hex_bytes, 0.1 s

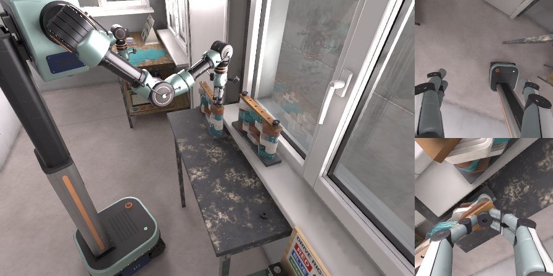R 55 578 1000, 0 100 0, -27 0 -96, 19, tips 0 -19 146, 12 17 146, -12 18 147. L -478 608 1379, 0 100 0, 65 0 -76, 126, tips 0 75 145, 12 -74 147, -12 -74 147. Base. Camera 782, 0 62 78, 100 0 0

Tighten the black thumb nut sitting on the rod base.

8007FA8018007FE823F6D800800800800800800800800800800800800800800800000800800800800800800800800800800800800
